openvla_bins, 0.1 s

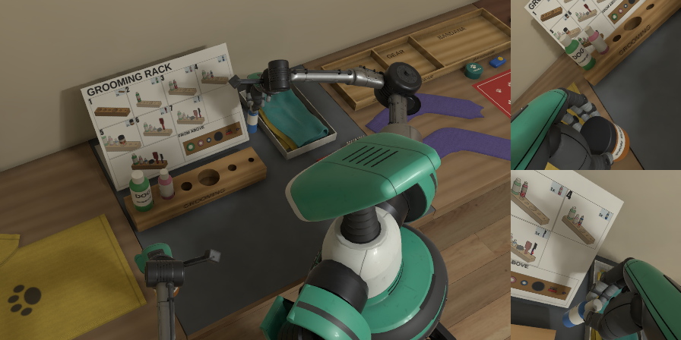R -6 -175 1541, -12 64 76, -23 -76 61, 9, tips 15 34 124, 21 59 125, 4 58 126, -12 52 121, -27 54 109. L -199 237 1266, -2 63 77, 38 72 -58, 50, tips 15 -17 124, 21 -81 125, 4 -82 125, -13 -75 122, -28 -77 110. Base. Camera 1272, 3 -63 -77

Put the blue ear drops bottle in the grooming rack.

121 135 122 129 124 124 0 128 128 128 128 128 128 128 128 128 128 128 128 128 128 128 128 128 128 128 128 128 92 128 128 128 128 128 128 128 128 128 128 128 128 128 128 128 128 128 128
